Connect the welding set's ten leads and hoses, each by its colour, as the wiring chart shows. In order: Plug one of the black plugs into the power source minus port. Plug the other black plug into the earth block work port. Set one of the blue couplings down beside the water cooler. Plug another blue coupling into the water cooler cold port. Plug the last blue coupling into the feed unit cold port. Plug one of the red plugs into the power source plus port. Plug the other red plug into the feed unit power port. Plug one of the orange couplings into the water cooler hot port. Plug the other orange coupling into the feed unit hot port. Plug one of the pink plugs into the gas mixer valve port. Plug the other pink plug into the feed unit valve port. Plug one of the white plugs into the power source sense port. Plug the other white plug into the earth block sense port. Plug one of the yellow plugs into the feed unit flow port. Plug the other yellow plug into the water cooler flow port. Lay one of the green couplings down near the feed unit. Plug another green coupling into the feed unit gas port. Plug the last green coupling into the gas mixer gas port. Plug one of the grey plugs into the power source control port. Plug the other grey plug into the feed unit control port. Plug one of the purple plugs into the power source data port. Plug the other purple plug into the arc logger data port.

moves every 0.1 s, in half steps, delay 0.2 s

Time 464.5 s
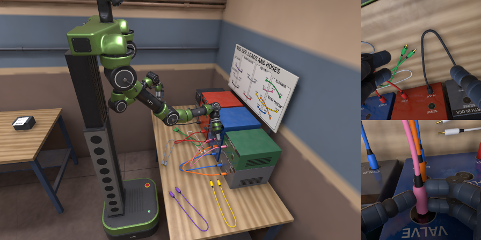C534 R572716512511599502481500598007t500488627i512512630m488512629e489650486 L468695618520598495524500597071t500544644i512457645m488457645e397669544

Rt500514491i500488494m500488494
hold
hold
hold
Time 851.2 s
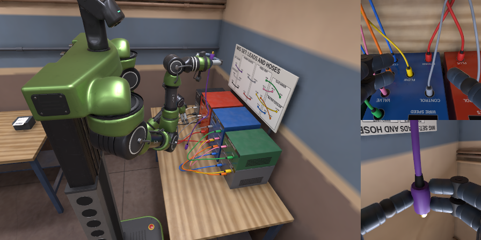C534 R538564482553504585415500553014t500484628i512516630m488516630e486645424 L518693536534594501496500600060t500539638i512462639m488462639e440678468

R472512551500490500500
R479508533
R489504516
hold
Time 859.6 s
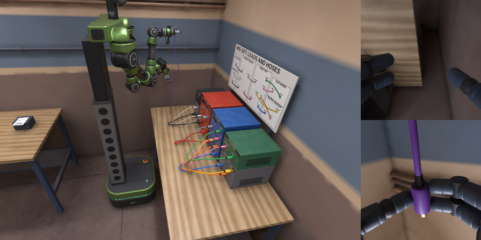C534 R496566670547504588412500547014t500484628i512516630m488516630e444645602 L481693713534594501497500600060t500539638i512462639m488462639e403678645

hold
hold
hold
hold
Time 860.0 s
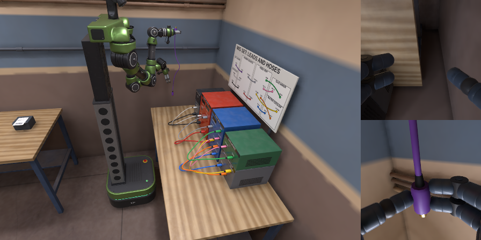C534 R496566670547504588412500547014t500484628i512516630m488516630e444645602 L481693714534594501497500600060t500539638i512462639m488462639e403678645

hold
hold
hold
hold
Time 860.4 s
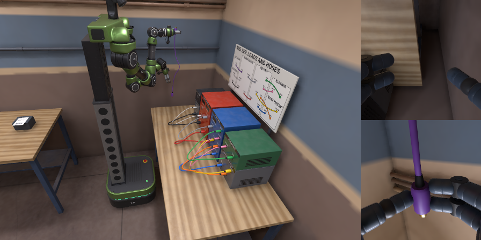C534 R496566670547504588412500547014t500484628i512516630m488516630e444645602 L481693713534594501497500600060t500539638i512462639m488462639e403678645

hold
hold
hold
hold
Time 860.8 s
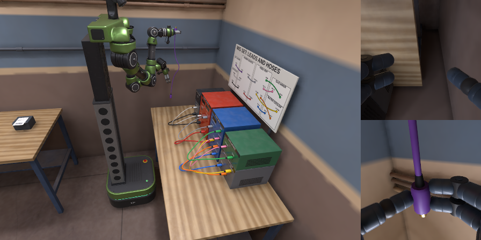C534 R496566670547504588412500547014t500484628i512516630m488516630e444645602 L481693713534594501497500600060t500539638i512462639m488462639e403678645

hold
hold
hold
hold
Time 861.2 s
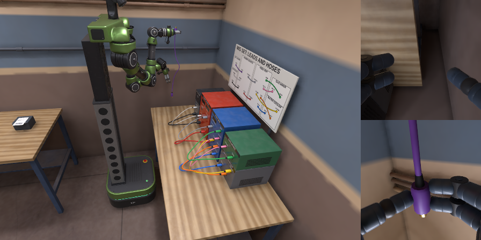C534 R496566670547504588412500547014t500484628i512516630m488516630e444645602 L481693713534594501497500600060t500539638i512462639m488462639e403678645

hold
hold
hold
hold
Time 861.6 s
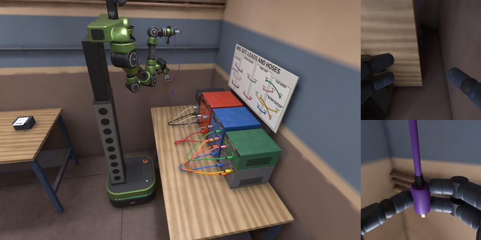C534 R496566670547504588412500547014t500484628i512516630m488516630e444645602 L481693713534594501497500600060t500539638i512462639m488462639e403678645

hold
hold
hold
hold
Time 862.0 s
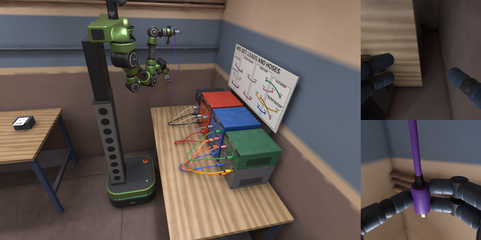C534 R496566670547504588412500547014t500484628i512516630m488516630e444645602 L481693713534594501497500600060t500539638i512462639m488462639e403678645

hold
hold
hold
hold
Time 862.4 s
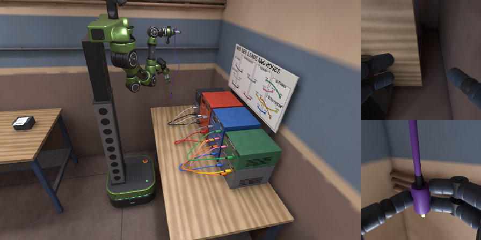C534 R496566670547504588412500547014t500484628i512516630m488516630e444645602 L481693713534594501497500600060t500539638i512462639m488462639e403678645

hold
hold
hold
hold
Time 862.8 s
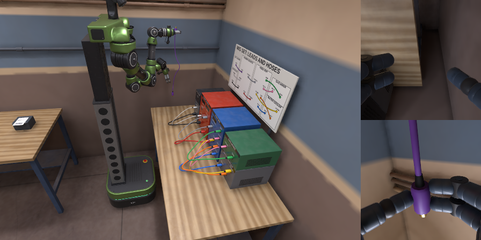C534 R496566670547504588412500547014t500484628i512516630m488516630e444645602 L481693714534594501497500600060t500539638i512462639m488462639e403678645

hold
hold
hold
hold
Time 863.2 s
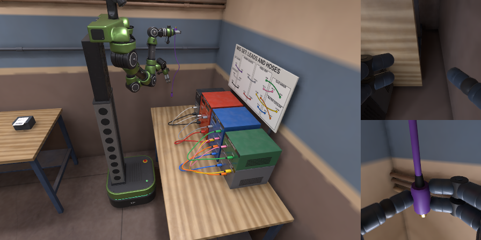C534 R496566670547504588412500547014t500484628i512516630m488516630e444645602 L481693713534594501497500600060t500539638i512462639m488462639e403678645

hold
hold
hold
hold
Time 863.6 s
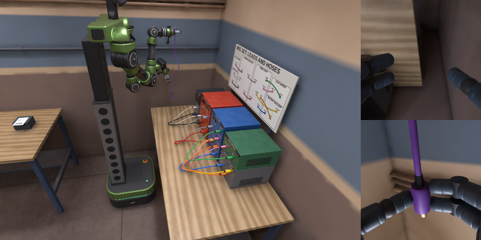C534 R496566670547504588412500547014t500484628i512516630m488516630e444645602 L481693713534594501497500600060t500539638i512462639m488462639e403678645

hold
hold
hold
hold
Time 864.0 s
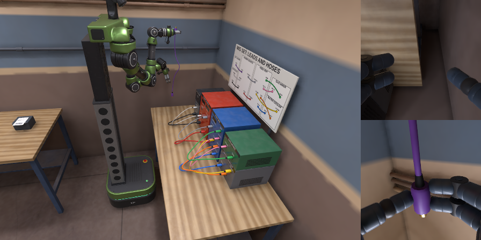C534 R496566670547504588412500547014t500484628i512516630m488516630e444645602 L481693713534594501497500600060t500539638i512462639m488462639e403678645

hold
hold
hold
hold
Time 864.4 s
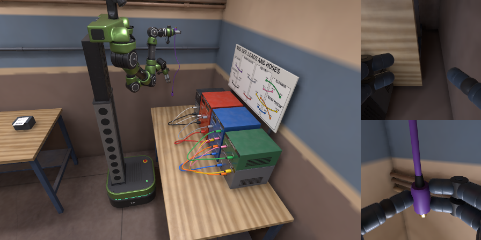C534 R496566670547504588412500547014t500484628i512516630m488516630e444645602 L481693713534594501497500600060t500539638i512462639m488462639e403678645

hold
hold
hold
R500506496
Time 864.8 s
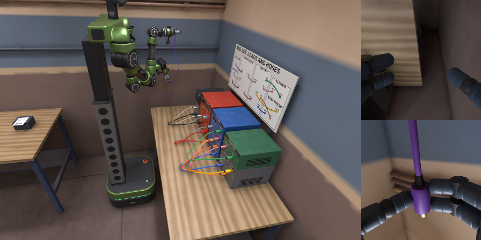C534 R496566670547504588412500547014t500484628i512516630m488516630e444645602 L481693713534594501497500600060t500539638i512462639m488462639e403678645

R502514498
R504532500
R508550502500502500500
R512568506
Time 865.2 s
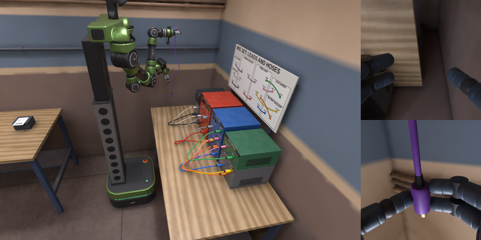C534 R496569670547504588412500547014t500484628i512516630m488516630e444647601 L481693714534594501497500600060t500539638i512462639m488462639e403678645

R516580505
R516588507502502500500
R516592507
R516594507500502500500
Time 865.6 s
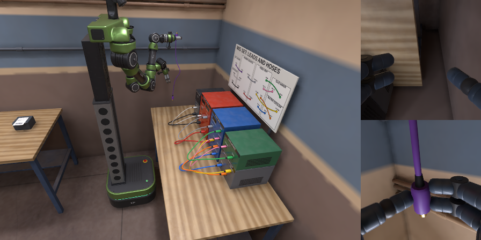C534 R499581672548504588412500548014t500484628i512516630m488516630e442654593 L481693713534594501497500600060t500539638i512462639m488462639e403678645

R516594505500504500500
R514596503
R512596502
R508594498498502500500
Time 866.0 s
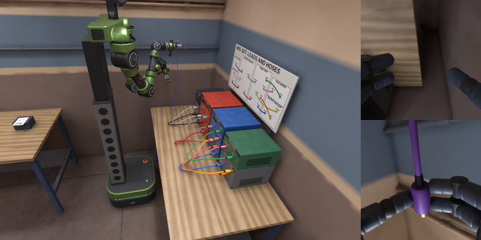C534 R502596673550504587413500550014t500484628i512516630m488516630e440662584 L481693713534594501497500600060t500539638i512462639m488462639e403678645

R506592496498504500500
R504592490496504502500
R499592484496506502500
R497592476494506504500
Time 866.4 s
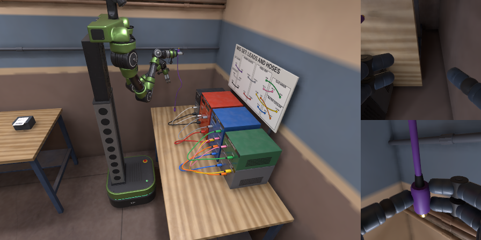C534 R503611673551505586414500551014t500484628i512516630m488516630e437668575 L481693713534594501497500600060t500539638i512462639m488462639e403678646

R495590468490508506500
R494586460488508508500
R492582454486510509500
R492578448484510511500t500503500i500496499m500495498
